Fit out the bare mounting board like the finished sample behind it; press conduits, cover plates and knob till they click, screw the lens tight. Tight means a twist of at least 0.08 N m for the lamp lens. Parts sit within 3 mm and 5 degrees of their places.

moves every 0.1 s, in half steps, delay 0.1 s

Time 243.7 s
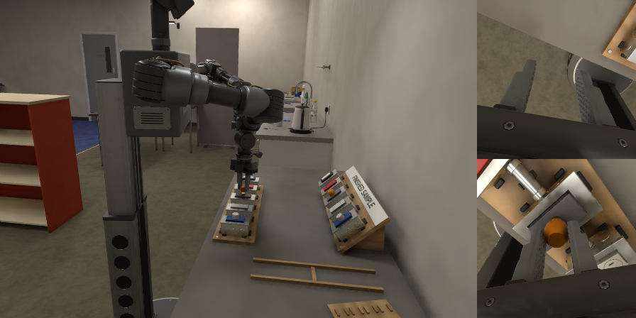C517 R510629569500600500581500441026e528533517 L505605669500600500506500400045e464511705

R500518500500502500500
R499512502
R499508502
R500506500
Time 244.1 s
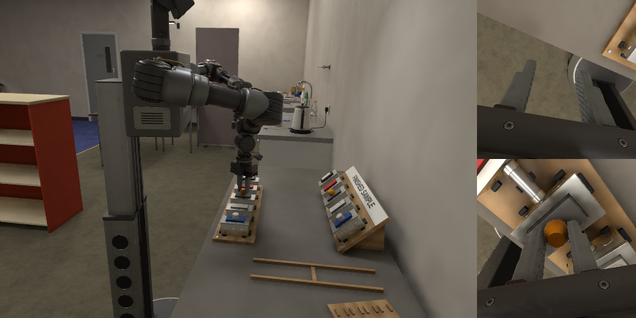C517 R510632569500600500580500440026e527535518 L505605669500600500506500400045e464511705

hold
hold
hold
R500504500500522500505
R500504500500560500500
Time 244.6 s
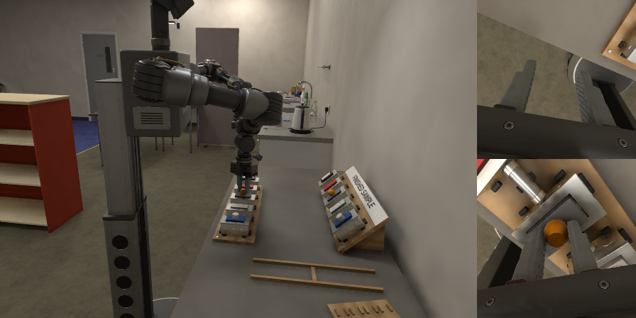C517 R510632569500600500580500440026e527535518 L505605669500600500506500400045e464511705

R500504500500592500500
R501504498500604500500
R499502497500608500500
R498502499500606500500
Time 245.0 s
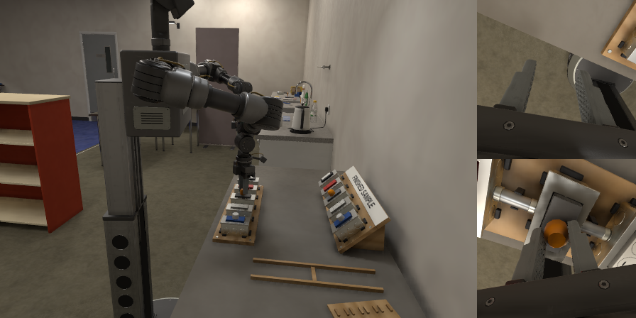C517 R510632569500600500538500407026e527540516 L505605669500600500506500400045e464511705

R498502499500608500500
R500504500500606500500
R500502500500606500500
R500502500500606500500
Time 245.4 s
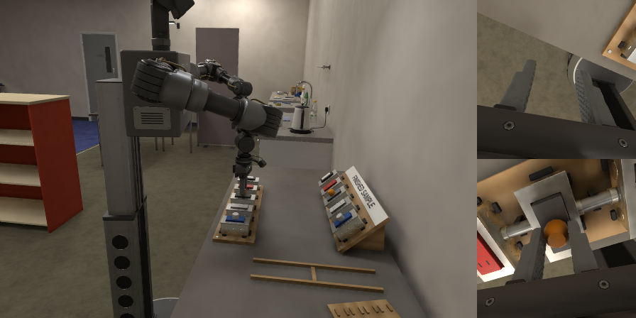C517 R510632569500600500465500406026e525546514 L505605669500600500506500400045e464511705

R500502500500606500500
R500504500500606500500
R500504500500608500500
R500502500500606500500
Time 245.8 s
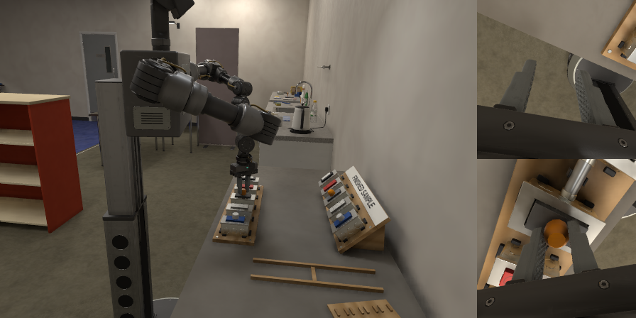C517 R510632569500600499411500454026e524551513 L505605669500600500506500400045e464511705

R500502500500606500500
R500502500500606500500
R500502500500606500500
R501502498501606498500
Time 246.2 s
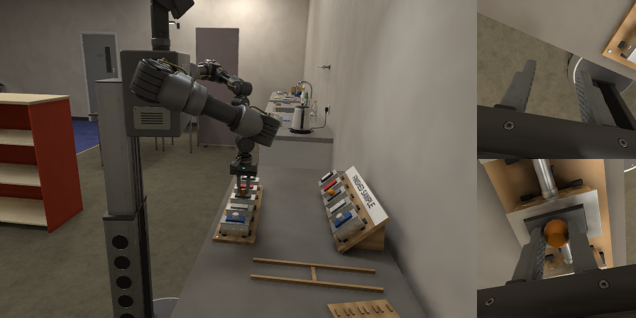C517 R510632569500600499403500526026e523552513 L505605669500600500506500400045e464511705

R501502498501608498500
R501502498500582500500
R500502500500542500500
hold
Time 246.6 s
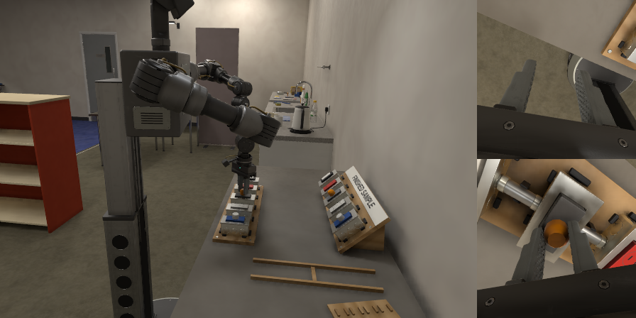C517 R510632569500600500442500582026e523552513 L505605669500600500506500400045e464511705

hold
R500500500500500500500
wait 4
R500502500500498500514
R500502500500488500512e506482505
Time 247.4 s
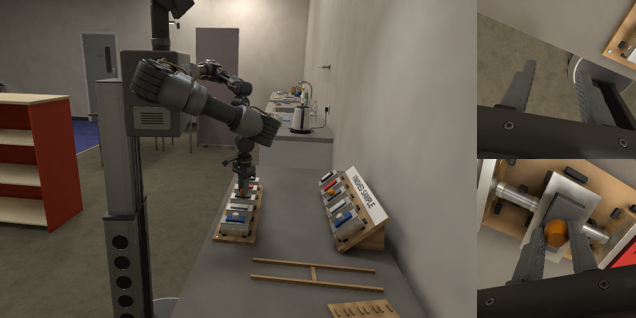C517 R510632569500600500447500585026e523552513 L505605669500600500506500400045e464511705

R500502500500450500500e518446514
R503502499500410500500e523416525
R501500498500388500500
R501498498499384502500
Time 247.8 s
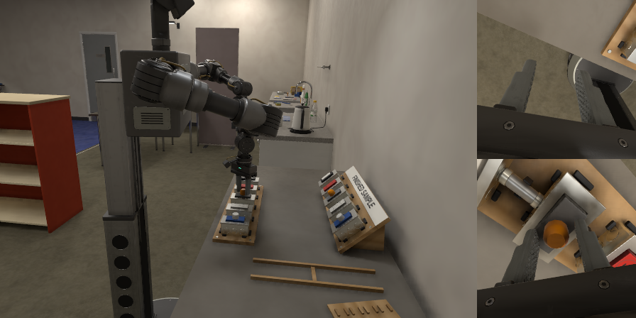C517 R510633569500600500422500563040e526542516 L505605669500600500506500400045e464511705

R498498499499384502500
R501498498502384501500
R499500497502384501500
R500500500500384500500e500490504
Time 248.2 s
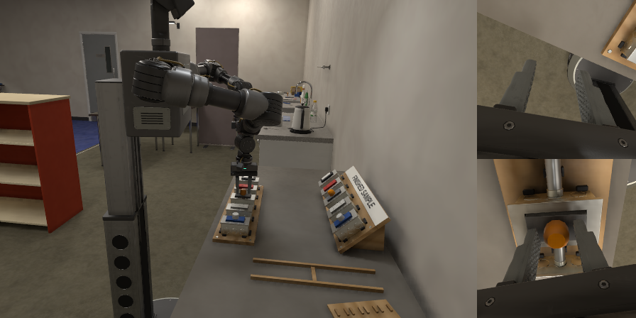C517 R510633569500600500401500487038e527535518 L505605669500600500506500400045e464511705

R499500502500384500500e499500502
R500500500500384500500e499502502
R501500498500384500500e501492503
R500500500500384500500e499500502
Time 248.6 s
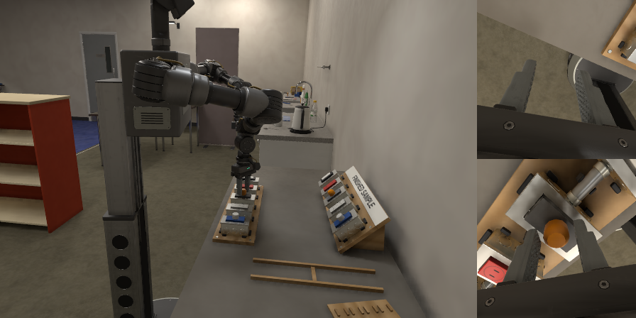C517 R510633569500600500442500419038e527534519 L505605669500600500506500400045e464511705

R500500500500382500500e499506497
R500500500500384500500e500506496
R501500498500384500500
R498500499500384500500e501502498
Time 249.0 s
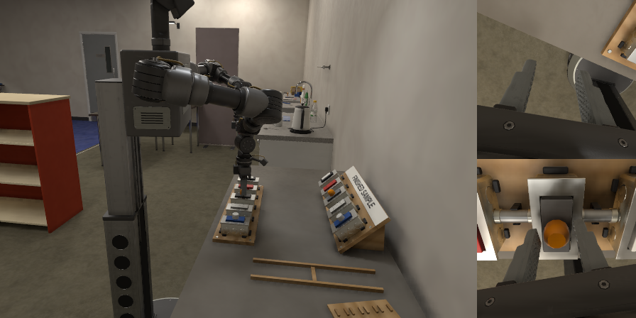C517 R510633569500600500519500402038e527534519 L505605669500600500506500400045e464510705

R500498500500384500500
R500500500502384501500e501508494
R501500498500384500500e500498500
R499502497500382500500e500506496
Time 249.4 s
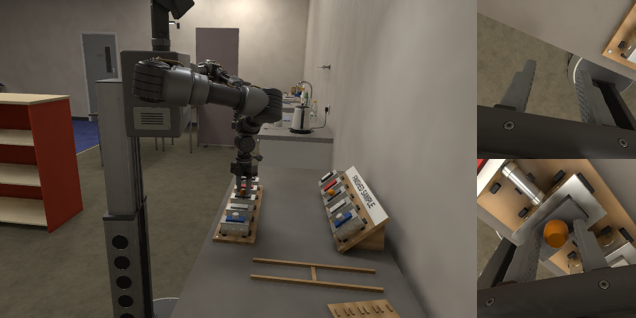C517 R510633569500600500585500447038e527533519 L505605669500600500506500400045e464511705

R500500500500382500500e500498500
R500500500499384502500e501498498
R500500500499384502500e500500500
R498500499500384500500e501500498
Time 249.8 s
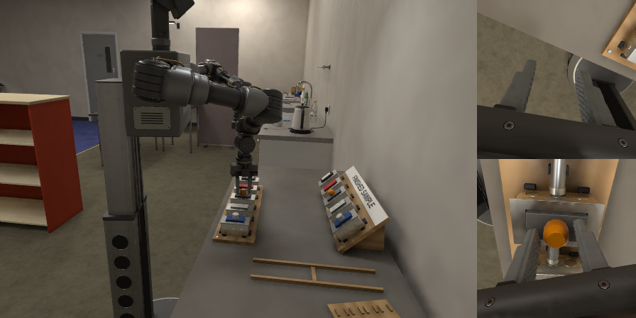C517 R510633569500600500597500526038e527533519 L505605669500600500506500400045e464511705

R498500499502384501500e501500498
R501500498500392500483e501498498
R501500498500430500500
R500500500500478500500
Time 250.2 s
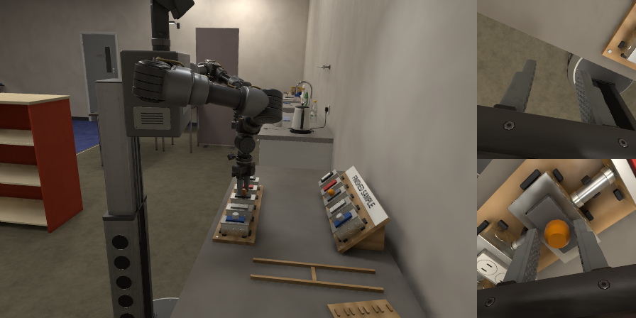C517 R510633569500600500549500587038e527533519 L505605669500600500506500400045e464511705

R499500502500538500500
R499500502500584500500
R498500499500608500500
R500500500500610500500
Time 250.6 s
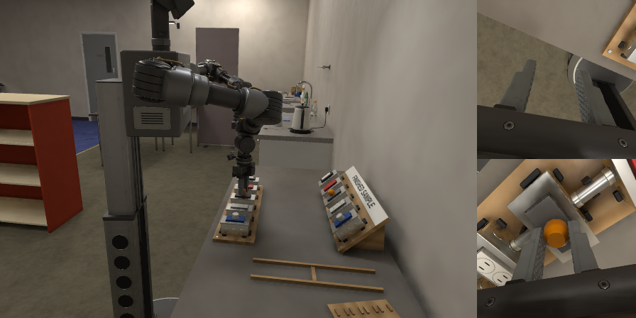C517 R510633569500600499562500579026e527535518 L505605669500600500506500400045e464511705

R500500500500612500500e498520490
R500500500500612500500e498512495
R500500500501612498500e501500498
R500500500501610498500e500500500
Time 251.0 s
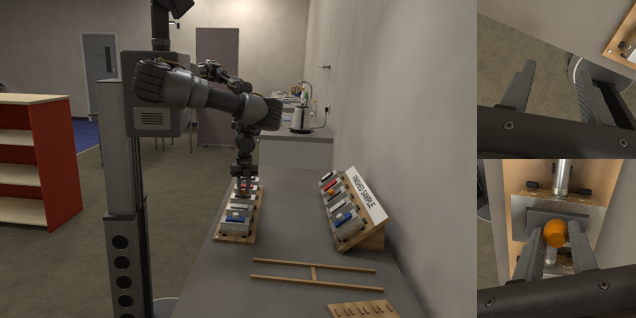C517 R510633569499600500599501513026e527540516 L505605669500600500506500400045e464511705

R500500500500610500500e501496503
R500500500500612500500e500500500
R500500500498612499500e499498502
R501500498498612499500e499500502
